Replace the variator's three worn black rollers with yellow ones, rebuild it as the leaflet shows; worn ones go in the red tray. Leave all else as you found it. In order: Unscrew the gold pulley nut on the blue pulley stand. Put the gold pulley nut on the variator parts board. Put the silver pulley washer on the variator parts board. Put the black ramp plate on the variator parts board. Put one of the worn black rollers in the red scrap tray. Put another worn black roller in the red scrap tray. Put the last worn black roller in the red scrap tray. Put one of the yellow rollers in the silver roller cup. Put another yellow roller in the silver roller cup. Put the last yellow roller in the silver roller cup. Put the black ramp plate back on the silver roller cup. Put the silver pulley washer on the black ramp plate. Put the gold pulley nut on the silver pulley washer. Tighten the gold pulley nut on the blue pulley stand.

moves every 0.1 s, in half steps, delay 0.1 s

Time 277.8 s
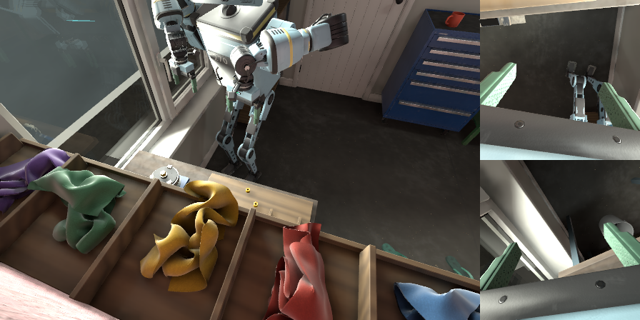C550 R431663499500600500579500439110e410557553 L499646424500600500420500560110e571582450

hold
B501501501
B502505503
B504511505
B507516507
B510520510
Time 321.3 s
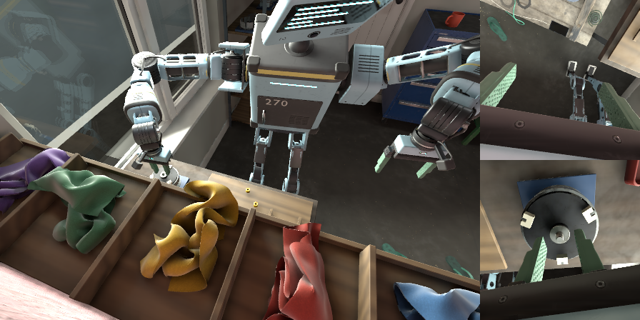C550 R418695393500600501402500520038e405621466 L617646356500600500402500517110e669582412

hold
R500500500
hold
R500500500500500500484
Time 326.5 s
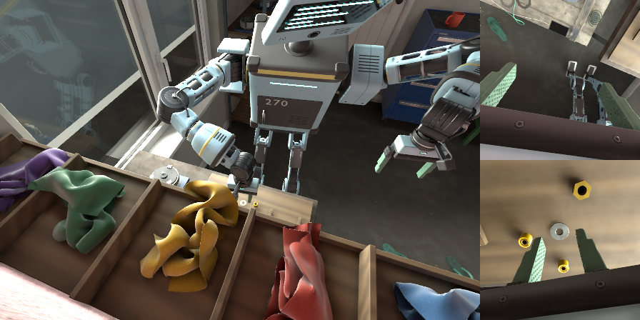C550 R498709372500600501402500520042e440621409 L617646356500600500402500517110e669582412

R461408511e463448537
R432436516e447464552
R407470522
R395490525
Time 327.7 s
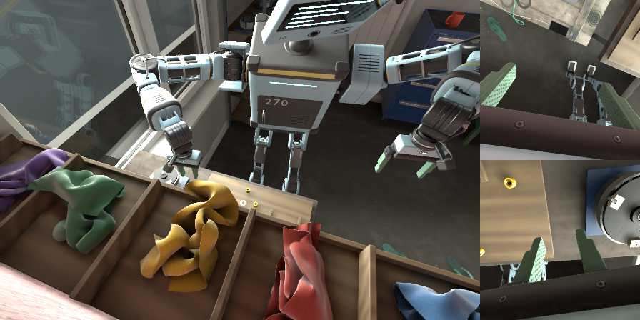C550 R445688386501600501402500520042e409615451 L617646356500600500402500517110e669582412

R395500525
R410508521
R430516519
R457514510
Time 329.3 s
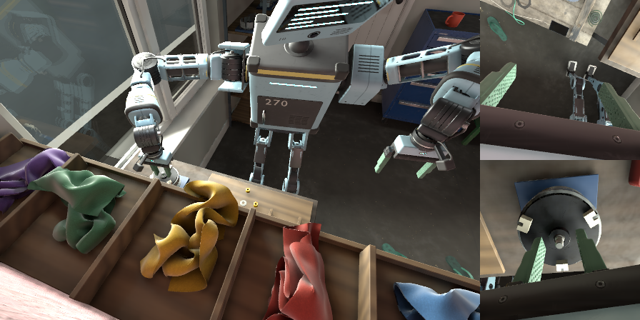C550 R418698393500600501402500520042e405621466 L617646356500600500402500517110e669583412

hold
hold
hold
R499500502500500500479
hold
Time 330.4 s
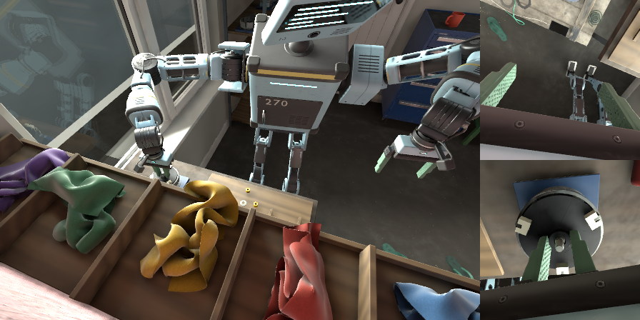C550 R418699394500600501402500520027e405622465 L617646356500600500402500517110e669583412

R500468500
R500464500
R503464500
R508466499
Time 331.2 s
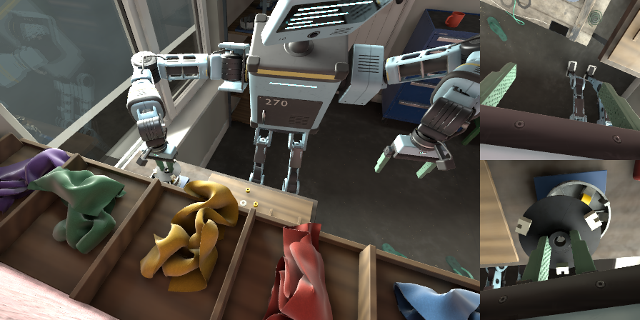C550 R426688392500600501402500520027e406620465 L616646356500600500402500517110e669582412

R602500483e515476445
R602498483e519480439
R603500484e524484433
R602500483e530484429
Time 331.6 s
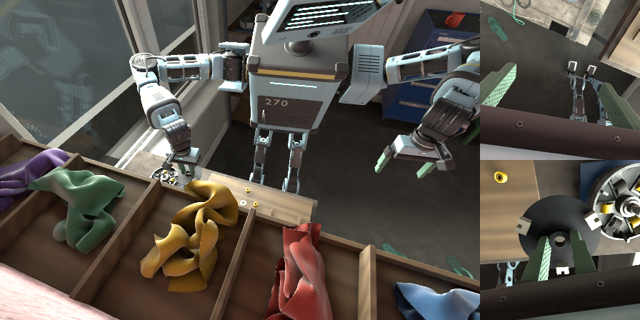C550 R448688388500600501402500520027e409616453 L617646356500600500402500517110e669582412

R602508483e535488426
R599520483e538496425
R579542486e537510433
R553568490e532520446
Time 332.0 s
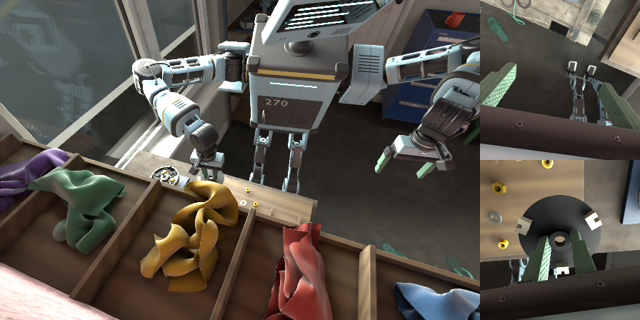C550 R470692384500600501402499520027e416613436 L617646356500600500402500517110e669582412

R526582495
R508590499
R500584500
R498566499
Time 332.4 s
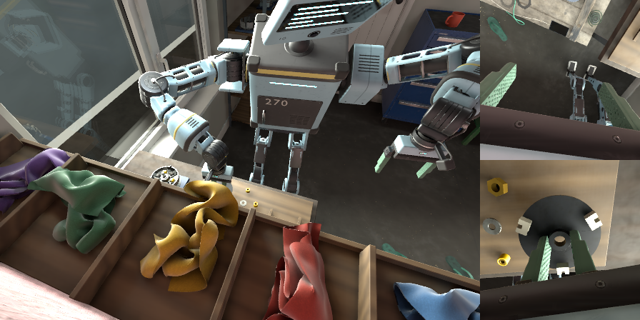C550 R475710383500600501402500520027e422620427 L617646356500600500402500517110e669582412

R499542502
R499518502
hold
hold
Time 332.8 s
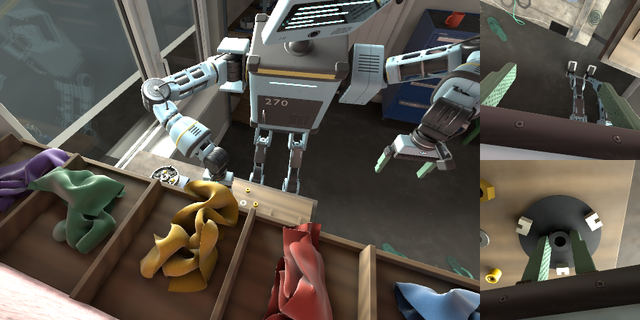C550 R475717383500600501402500520027e423625425 L617646356500600500402500517110e669582412

hold
R500500500
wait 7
R500500500500500500525
hold
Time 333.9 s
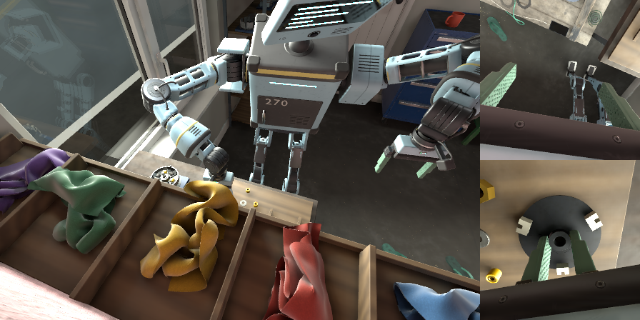C550 R475717383500600501402500520027e423625425 L617646356500600500402500517110e669582412

hold
hold
R500494500
R500474500
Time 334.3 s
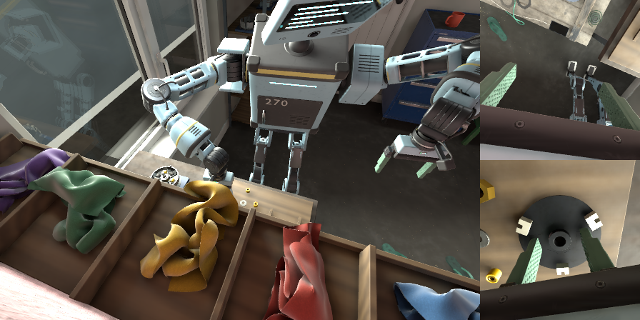C550 R475717383500600501402500520052e423625425 L617646356500600500402500517110e669582412

R499448502
R499420502
R494402501
R480398502e481454534
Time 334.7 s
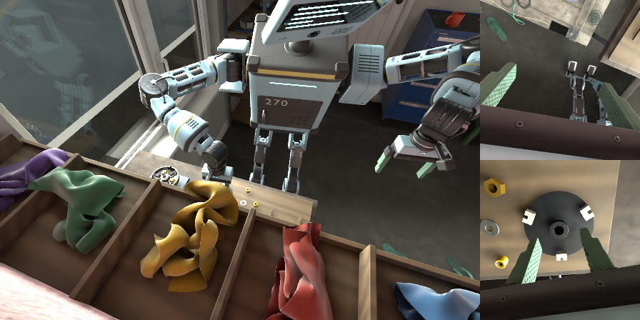C550 R475706383500600501402500520052e421620428 L617646356500600500402500517110e669582412

R462408506e480456542
R433438508
R406468510
R393490513
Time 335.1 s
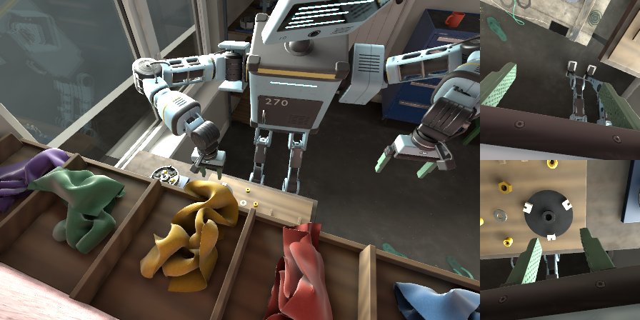C550 R466687384500600500402500520052e415612438 L617646356500600500402500517110e669582412

R392496512
R392500512
R392500512
R392500512e485510552
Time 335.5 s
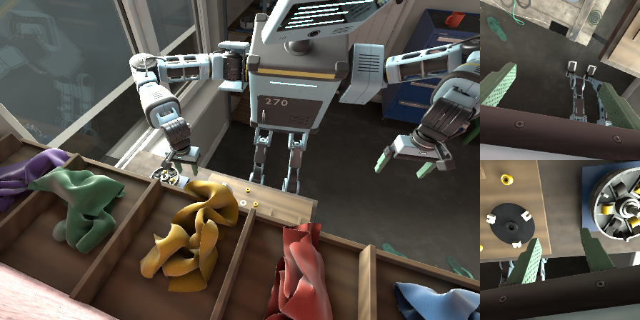C550 R443686387501600501402500520052e408616454 L617646356500600500402500517110e669582412

R396504513e490508543
R413510511
R435516508
R466512504
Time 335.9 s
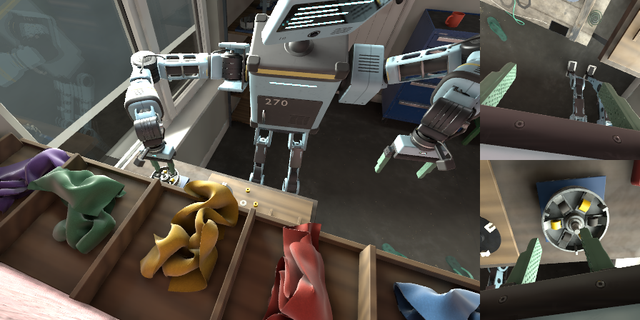C550 R421687390501600501402501520052e406619464 L616646356500600500402500517110e669582412

R490504500
hold
hold
hold
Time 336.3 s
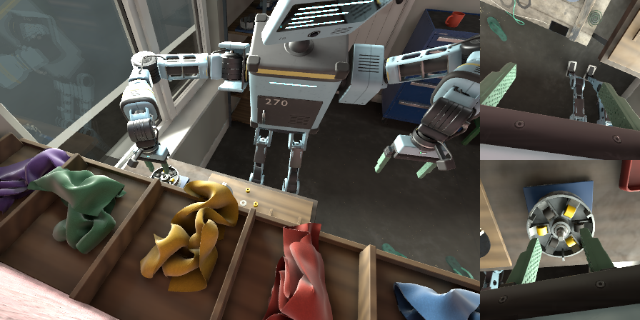C550 R417688391500600501402500520052e406620465 L617646356500600500402500517110e669582412

R502502497500494500467
R508516483500464500500
R512532471500438500500
R511538476500448500500
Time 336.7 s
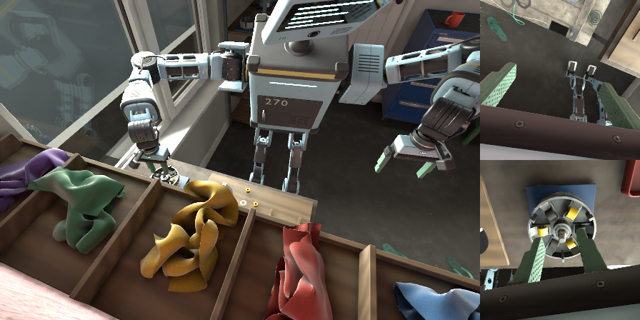C550 R418690389500600501400500508035e406620463 L617646356500600500402500517110e669582412

R505536486500470500500
R501536496
R500536500499496502500e502504491
R500532500e502502491
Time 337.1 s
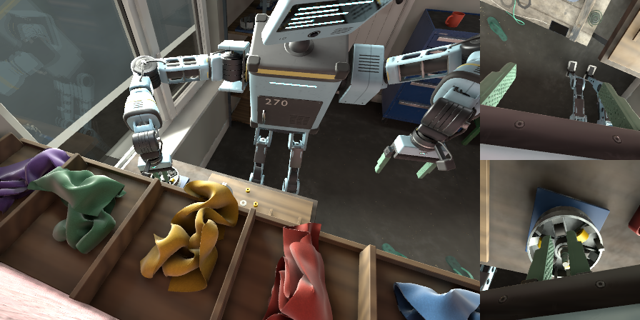C550 R419698386500600501402500482019e407621458 L617646356500600500402500517110e669582412

R501524498e501504496
Re501504496
R500504500
hold
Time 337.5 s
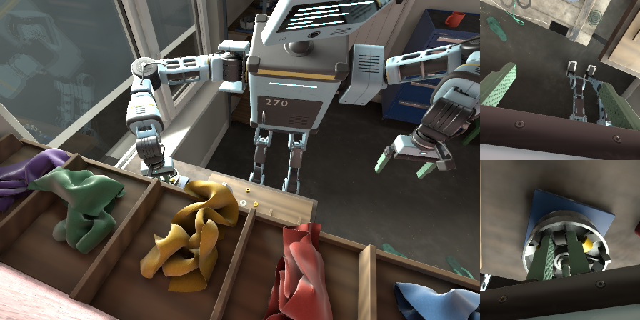C550 R419703386500600501402500481019e407622456 L617646356500600500402500517110e669582412

hold
R500500500500500500491
hold
hold
hold
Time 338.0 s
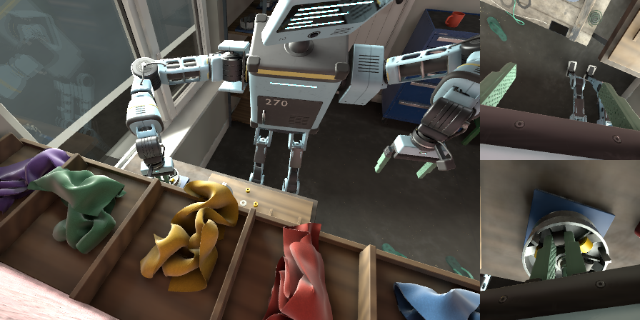C550 R419703386500600501402500481013e407622456 L617646356500600500402500517110e669582412

R500498500
R502488501
R500472500
R500446500
R496428502501498498500
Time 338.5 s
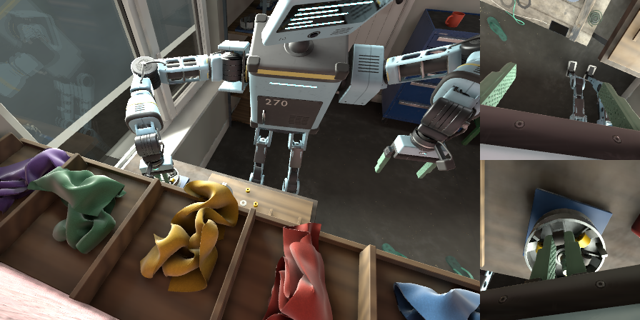C550 R419699386500600501402500481013e407621457 L617646356500600500402500517110e669583412

R474430500501484498500
R449448501500466500500
R423472501500446500500e498492509
R402490500500432500500
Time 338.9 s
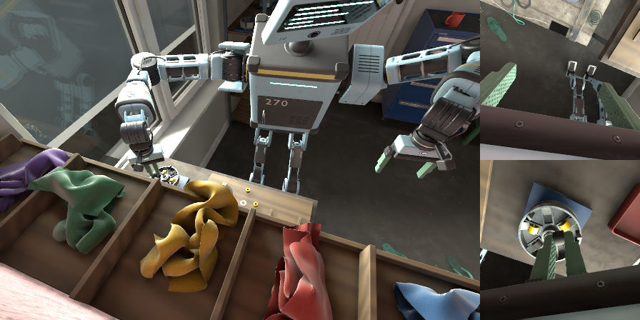C550 R412686386500600500407500464013e406619461 L617646356500600500402500517110e669582412

R396500497500428500500
R397504499500426503500
R400518498499428502500
R407536499499434502500
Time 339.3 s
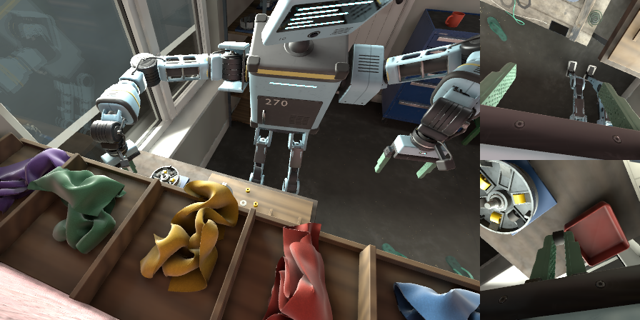C550 R389686386501600501439501421013e407619460 L617646356500600500402500517110e669582412

R433564498499452502500
R464584497499472502500
R486582499e507522475
R496564499
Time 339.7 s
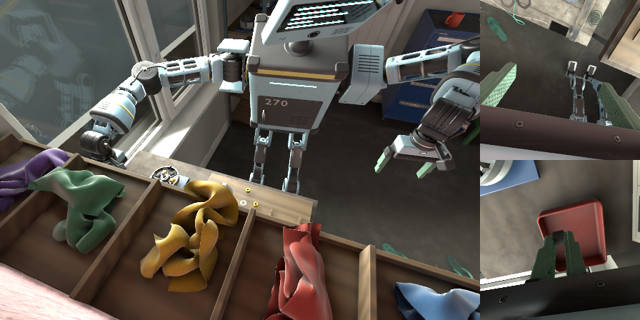C550 R377700386501600500465501406013e408624453 L616646356500600500402500517110e669582412

R500536500
hold
hold
hold
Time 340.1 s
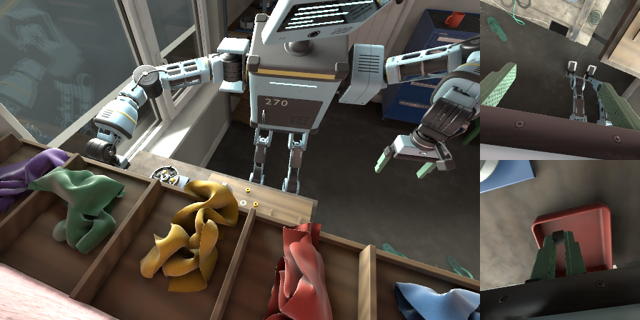C550 R377707386500600500466500406013e409626451 L617646356500600500402500517110e669582412

R501510498
R500522497
R498534499
R500540500
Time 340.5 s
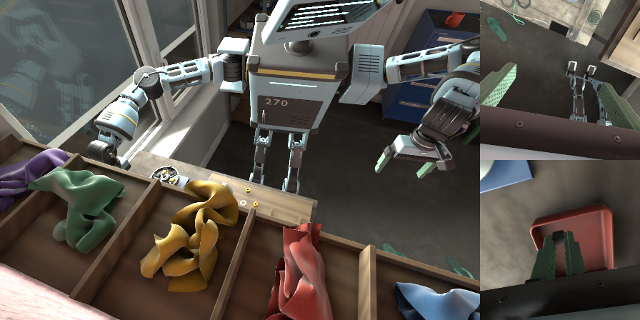C550 R377710386500600500465500406013e409627450 L617646356500600500402500517110e669582412

R501536498
R500526497
R498514499
hold
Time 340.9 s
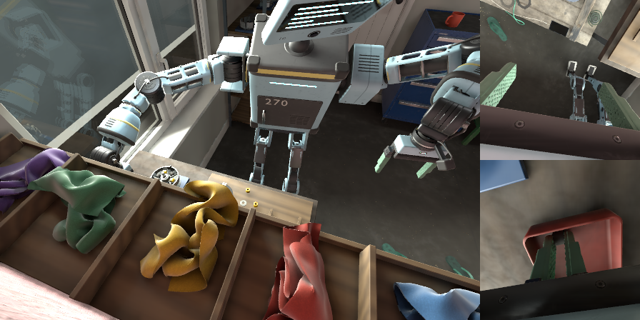C550 R376717385500600500465500406013e410631447 L617646356500600500402500517110e669582412

hold
hold
R502500501500498500514
R500500500500498500506
hold
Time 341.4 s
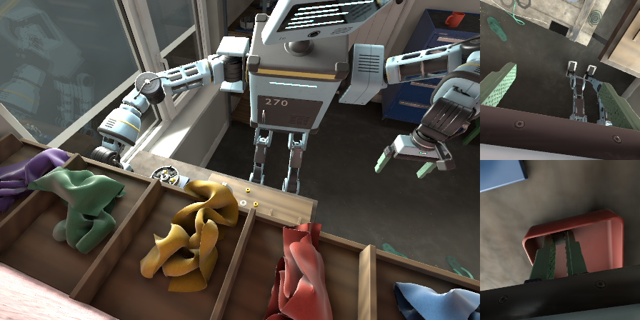C550 R377717386500600500466500406022e410631447 L617646356500600500402500517110e669582412

R500500500
R502488501
R500466500
R500438500
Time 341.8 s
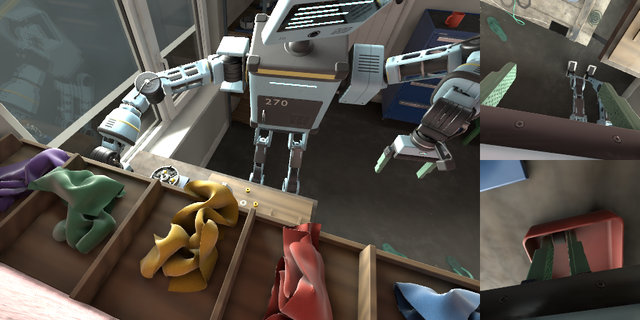C550 R377716386500600500466500406019e410631448 L617646356500600500402500517110e669582412

R503416502
R518412509
R541422516
R564444522502500501500
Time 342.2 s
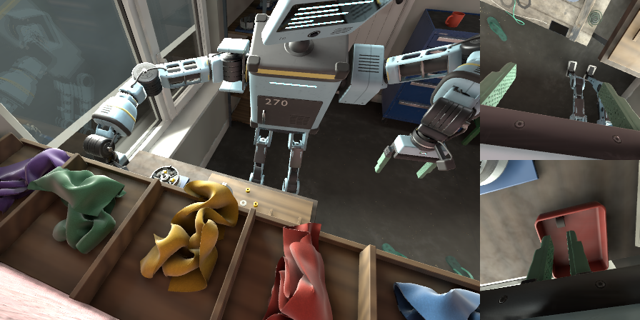C550 R378700386500600500466500406019e408624454 L617646356500600500402500517110e669582412

R580472527
R591492530e491496544
R594500530
R583506527
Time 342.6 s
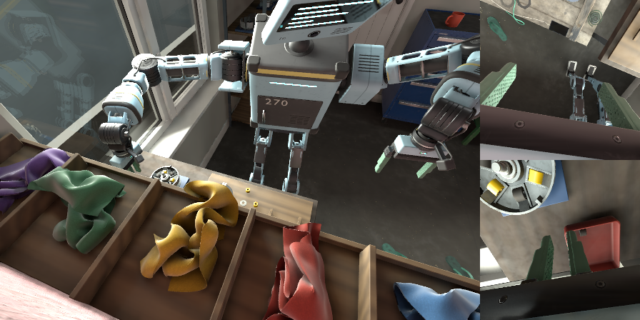C550 R395692391499600500466500406019e405622466 L617646356500600500402500517110e669582412

R567516522501498498500
R545518514
R519510508
hold
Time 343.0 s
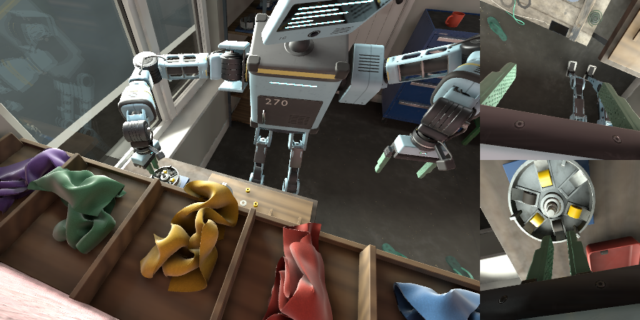C550 R410694396499600500467500406019e405623470 L617646356500600500402500517110e669582412

hold
hold
R501510498
R501518498
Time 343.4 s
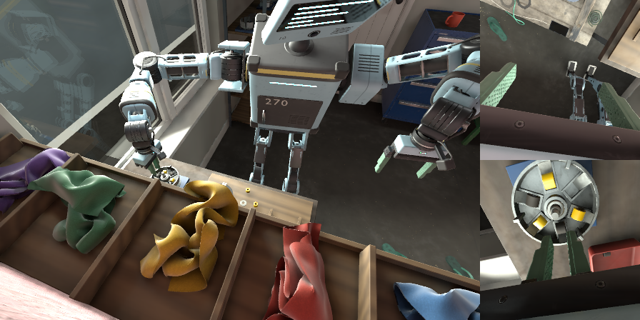C550 R410695396500600500467500406019e405623471 L617646356500600500402500517110e669582412

R498528499
R498532499
R500528497500498500500
R500520497
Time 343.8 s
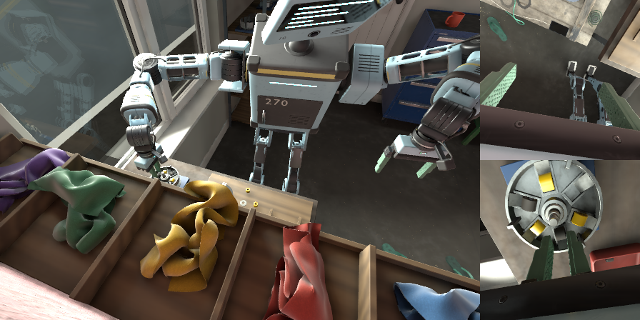C550 R410700396500600501467501406019e405624469 L617646356500600500402500517110e669582412

R500512500
hold
hold
R500498500500500500491
hold
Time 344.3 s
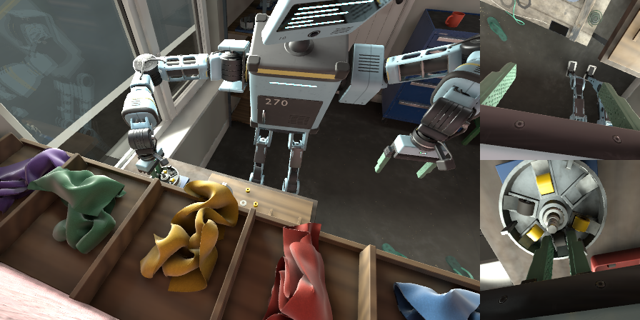C550 R410703396500600501468501405019e405624468 L617646356500600500402500517110e669582412

hold
hold
R500498500
R500488500
R500474500
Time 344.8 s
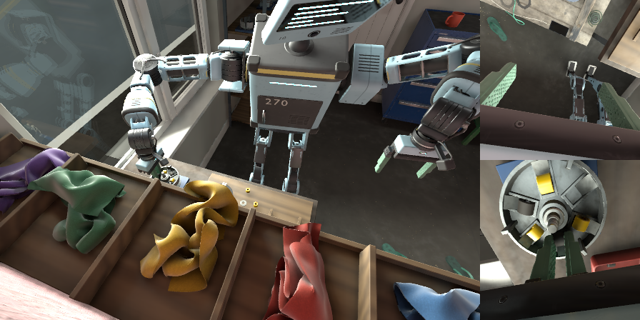C550 R410703396500600501468501405013e405624468 L617646356500600500402500517110e669582412

R500450500
R496430499
R478430496
R455446493
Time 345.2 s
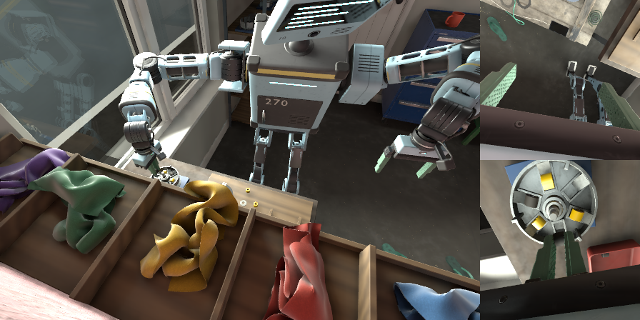C550 R410692396500600500468500405013e405623471 L617646356500600500402500517110e669582412

R425472485500502500500e501486486
R405490479e504486472
R398498479500502500500e505490464
R399506480
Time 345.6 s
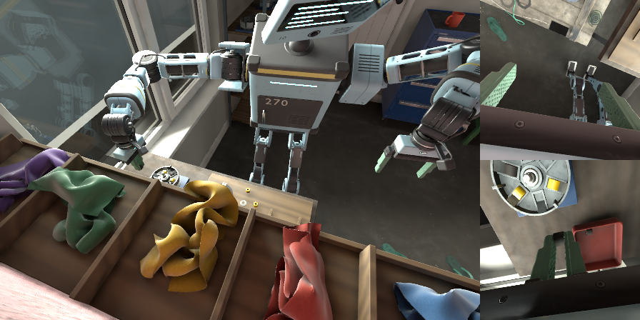C550 R395685393500600500467500406013e405620468 L617646356500600500402500517110e669582412

R402522480
R411542481
R440568486499502502500
R471586492
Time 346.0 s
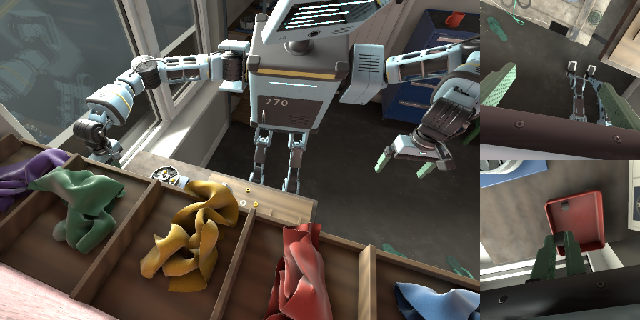C550 R373689389501600501466501406013e407621456 L617646356500600500402500517110e669582412

R490580497
R497562500
R500534500
R500512500
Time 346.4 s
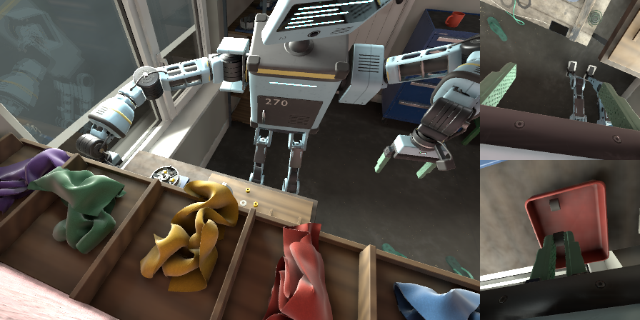C550 R369705388500600500466500406013e409628450 L617646356500600500402500517110e669582412

hold
hold
R500512500
R500524500
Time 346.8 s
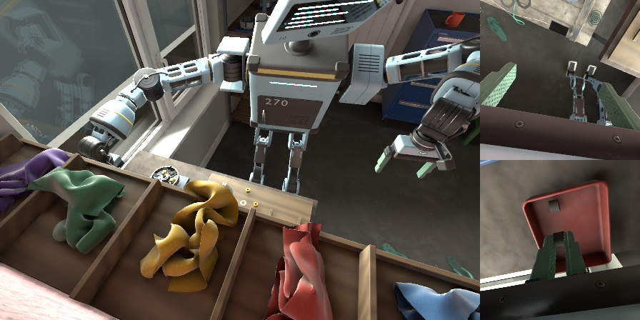C550 R369707388500600500466500406013e409628449 L617646356500600500402500517110e669582412

R501534498
R500538500
R500534500
R500526500
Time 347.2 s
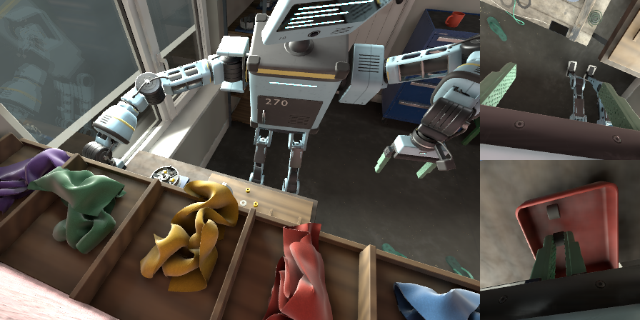C550 R369714388500600500466500406013e410632447 L617646356500600500402500517110e669582412

R500514500
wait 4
R500502500500500500506
hold
hold
hold
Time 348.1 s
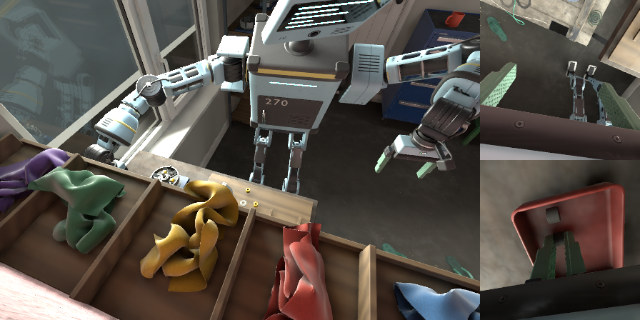C550 R369717388500600500466500406013e411633446 L617646356500600500402500517110e669582412

hold
hold
R500484500e497486500
R500458500
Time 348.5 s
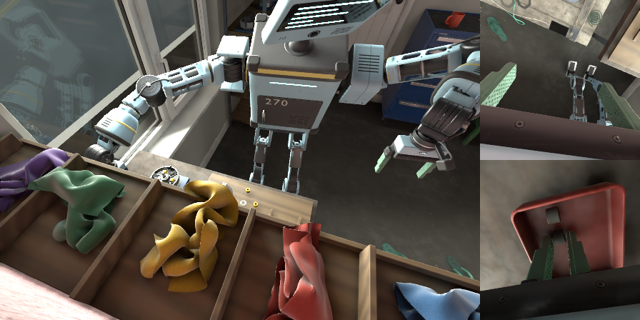C550 R369717388500600500466500406019e411634446 L616646356500600500402500517110e669582412

R500428500
R500406500
R500404500
R503418502500498500500
